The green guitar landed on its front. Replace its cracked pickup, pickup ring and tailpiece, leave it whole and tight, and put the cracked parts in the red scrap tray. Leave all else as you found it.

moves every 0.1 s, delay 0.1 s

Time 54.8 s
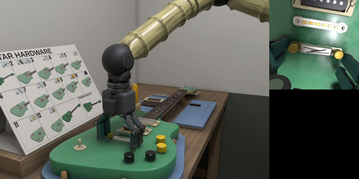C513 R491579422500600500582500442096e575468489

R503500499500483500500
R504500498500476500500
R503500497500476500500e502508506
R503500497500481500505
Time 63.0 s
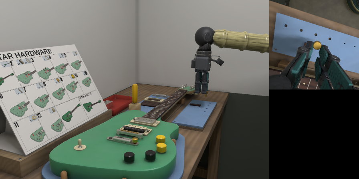C513 R577572535499600500458500409016e697524530

R500517496e502499500
R499506496500500500500e503501499
hold
hold
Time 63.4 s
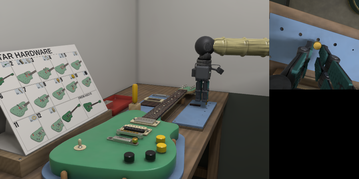C513 R577579535500600500458500409016e697523530

hold
hold
hold
R500501500
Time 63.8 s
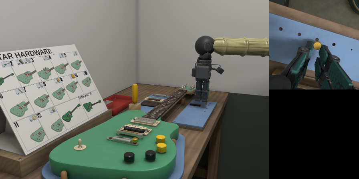C513 R577578534500600500458500409016e697523530

R501504500
R502506501
R502506501
R502506501
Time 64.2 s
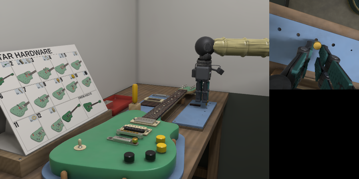C513 R577580534500600500458500409016e698525529

R501506500e502499500
R499505499e500493501
R499504498
R499503498
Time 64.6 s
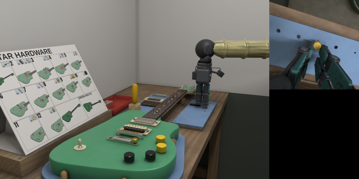C513 R578583535500600500458500409016e698523530

R499504497
R499499498
R500499498
hold
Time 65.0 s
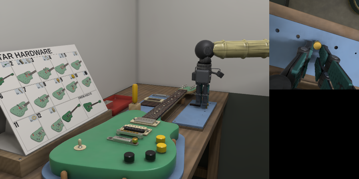C513 R577583534500600500458500409016e698523530

hold
hold
hold
hold
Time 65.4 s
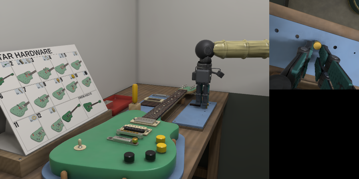C513 R578583534500600500458500409016e698524530

R500500498
R500500498
R501500499
hold
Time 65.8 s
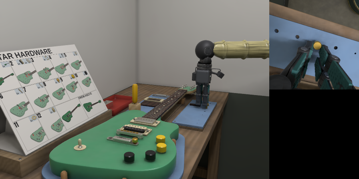C513 R578583534500600500458500409016e698524529

hold
R500500500
R499500500
hold
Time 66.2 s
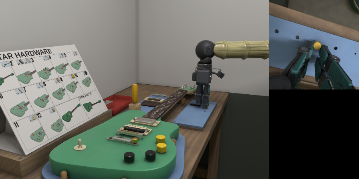C513 R578583534500600500458500409016e698524529

R498500500
R498500499
R498500498
R499500498
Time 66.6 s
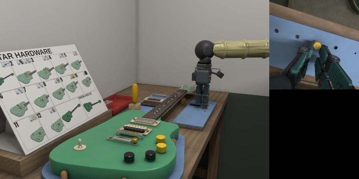C513 R578583534501600500458500409016e697522530

R500501498
R501501499
hold
hold
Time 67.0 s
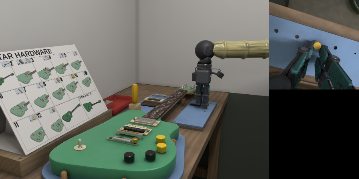C513 R578583534500600500458500409016e698524529

hold
hold
R500500499
R500501499
R500502499
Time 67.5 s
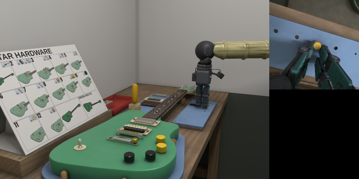C513 R578584534500600500458500409016e698524529

hold
R499501499
hold
hold
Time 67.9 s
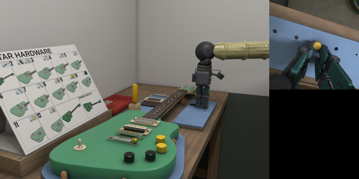C513 R578585534500600500458500409016e698523530

R500499499
hold
hold
R500499500500500500515
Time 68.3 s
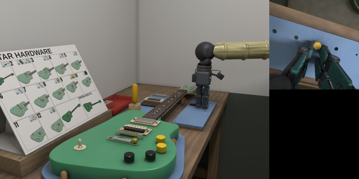C513 R578585534500600500458500409016e698524529

R500498499500500500512
hold
R500499499
hold
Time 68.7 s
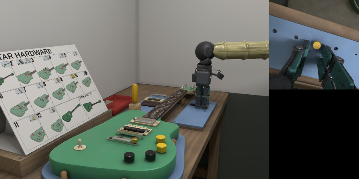C513 R578584534500600500458500409028e698524529

hold
R500489500
R500478500
R500470498500499500500
R498469495500497500500
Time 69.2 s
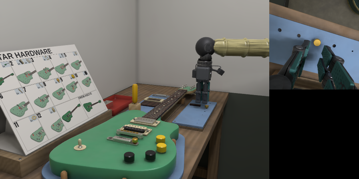C513 R578576534500600500459500409028e698524529

R489474484501492500500
R481482470501485499500
R473489459500478499500
R468493451500472500500e465450505
